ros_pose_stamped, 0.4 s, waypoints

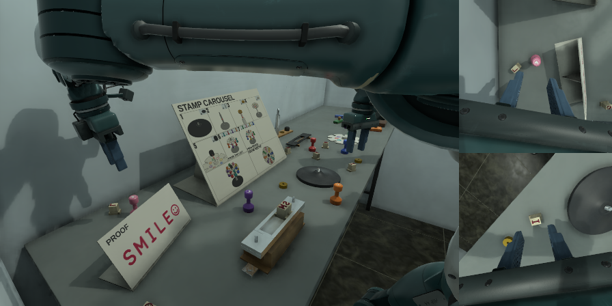R 340 -286 87, 0 0 -100, 30 95 0, 40. L 569 409 159, 2 -18 -98, -99 -10 0, 40. Base. Camera 14 505 374, 74 -57 -37, -62 -79 -2
right_pose: {position: {x: 0.3401, y: -0.2859, z: 0.0866}, orientation: {x: 0.154, y: 0.988, z: 0.001, w: 0.000}}
right_gripper: {position: 0.0400}
left_pose: {position: {x: 0.5688, y: 0.4087, z: 0.1593}, orientation: {x: 0.740, y: -0.666, z: 0.067, w: 0.061}}
left_gripper: {position: 0.0400}
base: {forward: 0.0000, left: 0.0000, turn_left: 0.000}

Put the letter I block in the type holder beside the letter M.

right_pose: {position: {x: 0.3399, y: -0.2860, z: 0.0860}, orientation: {x: 0.154, y: 0.988, z: 0.001, w: 0.000}}
left_pose: {position: {x: 0.5896, y: 0.4373, z: 0.1188}, orientation: {x: 0.927, y: -0.354, z: 0.112, w: 0.044}}
base: {forward: -0.0002, left: -0.0001, turn_left: 0.000}
